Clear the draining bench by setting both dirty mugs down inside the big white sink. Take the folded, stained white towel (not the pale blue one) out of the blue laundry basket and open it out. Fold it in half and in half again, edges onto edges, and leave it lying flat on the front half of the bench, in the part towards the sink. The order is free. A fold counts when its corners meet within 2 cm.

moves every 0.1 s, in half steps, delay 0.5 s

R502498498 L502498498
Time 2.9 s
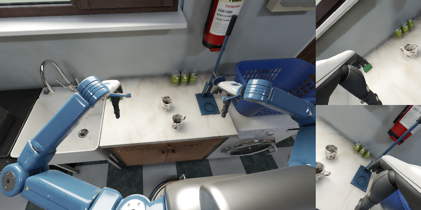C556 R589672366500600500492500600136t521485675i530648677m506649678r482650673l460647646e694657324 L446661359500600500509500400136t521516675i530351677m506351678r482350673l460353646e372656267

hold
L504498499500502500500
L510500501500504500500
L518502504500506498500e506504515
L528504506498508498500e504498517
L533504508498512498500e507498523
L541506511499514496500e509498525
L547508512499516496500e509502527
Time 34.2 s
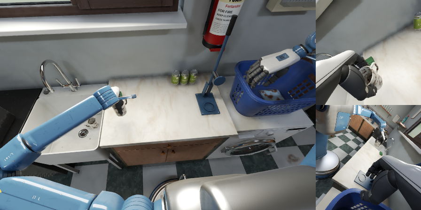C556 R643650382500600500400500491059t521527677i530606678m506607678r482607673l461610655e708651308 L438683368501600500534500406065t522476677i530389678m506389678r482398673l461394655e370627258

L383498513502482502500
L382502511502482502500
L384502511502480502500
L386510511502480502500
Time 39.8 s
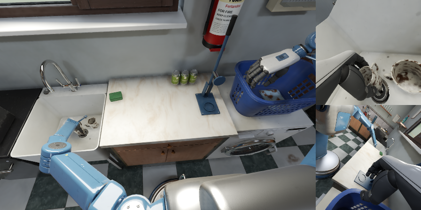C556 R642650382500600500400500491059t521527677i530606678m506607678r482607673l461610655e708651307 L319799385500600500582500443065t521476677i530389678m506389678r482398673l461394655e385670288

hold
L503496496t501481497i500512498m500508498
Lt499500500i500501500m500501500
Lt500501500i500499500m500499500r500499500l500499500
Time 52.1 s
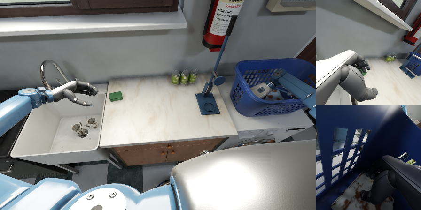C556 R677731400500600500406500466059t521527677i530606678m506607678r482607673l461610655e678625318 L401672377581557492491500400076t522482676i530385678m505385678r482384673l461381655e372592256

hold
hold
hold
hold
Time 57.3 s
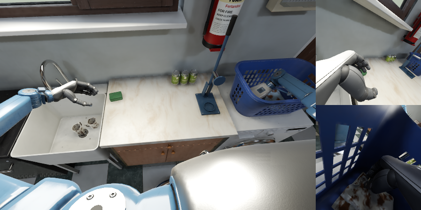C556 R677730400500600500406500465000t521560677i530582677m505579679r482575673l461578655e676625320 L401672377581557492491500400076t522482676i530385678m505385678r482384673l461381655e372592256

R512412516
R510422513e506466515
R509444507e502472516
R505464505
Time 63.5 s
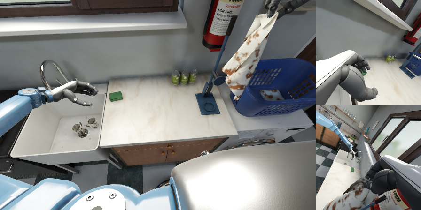C556 R594557373476597508409474532000t520560677i530582677m505580679r482575673l461578655e706573310 L401672377581557492491500400076t522482676i530385678m505385678r482384673l461381655e372592256

R393526534503532504500 L551500511500496498500t500499500i500502500e504520499
R396526541504532503500 L574502520501492496500t500493500i500504500m500503500e507532495
R399528547504534503500 L596506525501492496500t500504500i500499500m500501500e513546496
R400526552506534503500 L605504528501490496500i500499500e516554498
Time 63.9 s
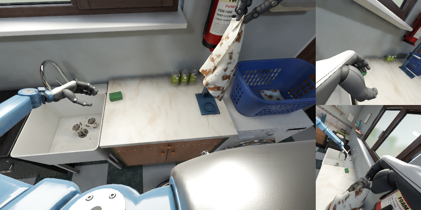C556 R570560374476596513417473548000t520560677i530582677m505580679r482575673l461578655e697571323 L401672377581557492491500400075t522481676i530385678m505385678r482384673l461382655e372592256

R402530556506536503500 L611504529501490496500m500499500e518558500
R404530558504536501500 L611504529501490494500e522562505
R403528560504536501500 L611504529503490494500e522554513
R404528558504534501500 L607504528503490494500
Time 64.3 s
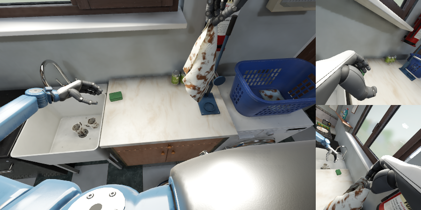C556 R548566381479596518429472565000t520560677i530582677m505580679r482575673l461578655e680569338 L410673380582556494494499400066t522476676i530389678m506388678r482386673l461384655e372595254

R408530553504532501500 L601504527501490496500
R419526548504530501500 L594502524501490496500
R441518537506524501500 L570500517
R463510523504514501500 L547500508502496498500
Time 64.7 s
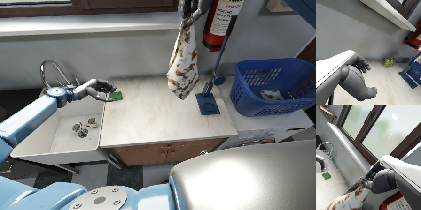C556 R528571393483596523447471580000t520560677i530582677m505580679r482575673l461578655e658568351 L431674386584554499500499400070t521479676i530388678m506388678r482386673l461384655e375605253

R485504510504508501500 L524498503
L510496499500498500500
hold
hold
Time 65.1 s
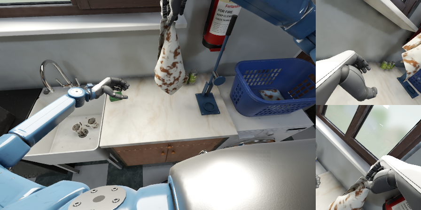C556 R510577405489596527466471589000t520560677i530582677m505580679r482575673l461578655e634566359 L451676393586551505506499400070t521479676i530388678m506388678r482386673l461384655e378611257

hold
L502498498
hold
R504498499
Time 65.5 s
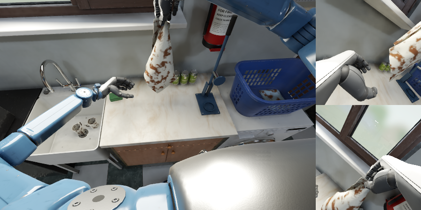C556 R504579409491595529473470591000t520560677i530582677m505580679r482575673l461578655e626566360 L457676394586550507508500400070t521479676i530388678m506388678r482386673l461384655e379612258

hold
hold
hold
hold
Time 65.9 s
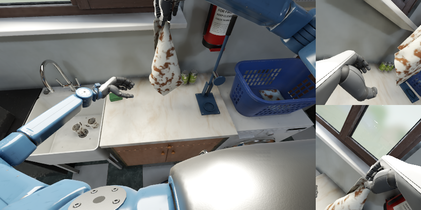C556 R504579409491595529473469591000t520560677i530582677m505580679r482575673l461578655e626567360 L457676394586550507508500400070t521479676i530388678m506388678r482386673l461384655e379612259

hold
hold
hold
R504496497
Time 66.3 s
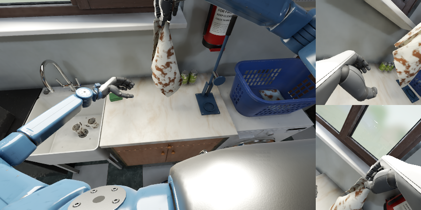C556 R504579409491595530473469591000t520560677i530582677m505580679r482575673l461578655e626567360 L457676394586550507508500400070t521479676i530388678m506388678r482386673l461384655e379612258

hold
hold
hold
hold
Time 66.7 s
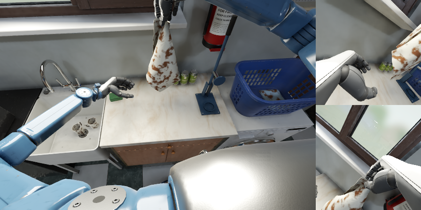C556 R504579409491595530473469591000t520560677i530582677m505580679r482575673l461578655e626567360 L457676394586550507508500400070t521479676i530388678m506388678r482386673l461384655e379612259

hold
hold
hold
hold
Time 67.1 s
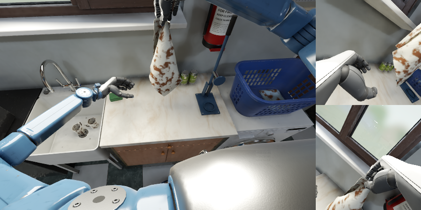C556 R505579409491595530473469591000t520560677i530582677m505580679r482575673l461578655e626567360 L457676394586550507508500400070t521479676i530388678m506388678r482386673l461384655e379612258

hold
hold
hold
hold
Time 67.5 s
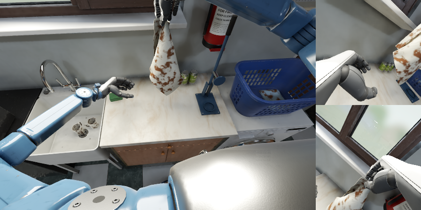C556 R505579409491595530473469591000t520560677i530582677m505580679r482575673l461578655e626567360 L457676394586550507508500400070t521479676i530388678m506388678r482386673l461384655e379612258

hold
hold
hold
hold
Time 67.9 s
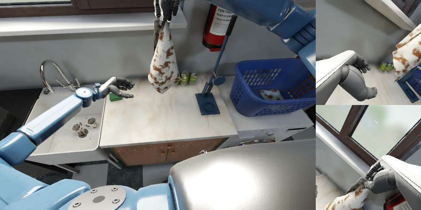C556 R505579409491595530473469591000t520560677i530582677m505580679r482575673l461578655e626567360 L457676394586550507508500400070t521479676i530388678m506388678r482386673l461384655e379612258

hold
hold
hold
hold
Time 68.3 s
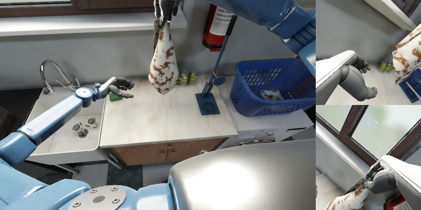C556 R505579409491595530473469591000t520560677i530582677m505580679r482575673l461578655e626567360 L457676394586550507508500400070t521479676i530388678m506388678r482386673l461384655e379612258

hold
hold
hold
hold
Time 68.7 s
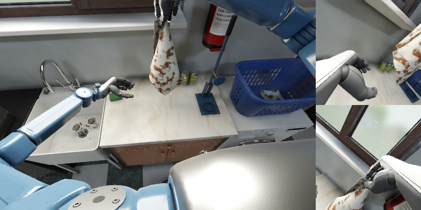C556 R505579409491595530473469591000t520560677i530582677m505580679r482575673l461578655e626567360 L457676394586550507508500400070t521479676i530388678m506388678r482386673l461384655e379612258

hold
hold
hold
hold
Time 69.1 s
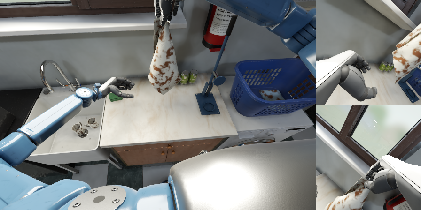C556 R505579409491595530473469591000t520560677i530582677m505580679r482575673l461578655e626567360 L457676394586550507508500400070t521479676i530388678m506388678r482386673l461384655e379612258

hold
hold
hold
L513502496500498498500t500498500i500502500m500502500r500502500l500502500
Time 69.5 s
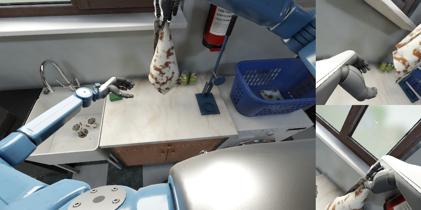C556 R505579409491595530473469591000t520560677i530582677m505580679r482575673l461578655e626567360 L457676394586550507508500400070t521479676i530388678m506388678r482386673l461384655e379612258

L525508493501496494500t500495500i500505500m500505500r500505500l500505500
L550518488502494488500m500505500r500505500l500505500
L569526485504490482500t500496500i500505500m500505500r500505500l500505500
L589536481505488476500t500496500i500505500m500505500r500505500l500505500
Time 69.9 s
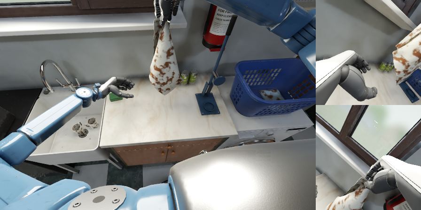C556 R505579409491595530473469591000t520560677i530582677m505580679r482575673l461578655e626567360 L457676394586550507508500400070t521479676i530388678m506388678r482386673l461384655e379612258

L597540480506486472500l500503500
L604538479504486470500t500501500i500501500m500501500e590636459
L603536481504486472500t500494499i500504499m500502499r500505500l500504500e600634457
L594526488503488478500t500499500i500501500m500502500r500502500l500501500e597614468
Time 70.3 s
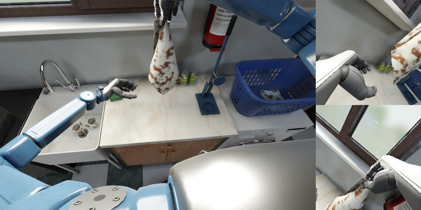C556 R504579409491595529473469591000t520560677i530582677m505580679r482575673l461578655e626567360 L461677394588547509510500401062t522475676i530392678m506392678r482391673l461389655e381615258

L585514495504492484500t500497500i500504500m500505500r500504500l500504500
L574500504503494490500t500497501r500506500l500505500
R502498498 L570494507501496494500i500504500m500505500
L565486511t500496500i500504500l500503500
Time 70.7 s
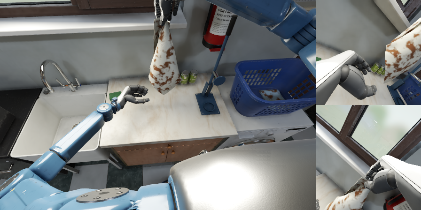C556 R505579409491595529473469591000t520560677i530582677m505580679r482575673l461578655e626567360 L483685391594528519520500402055t522473676i530397678m506397678r482396673l461393655e392637251

L561482512t499495500
L547482510t500486497i500506499m500503499
L534488504t500499500i500500501m500501500
L518494500t500499500i499500500
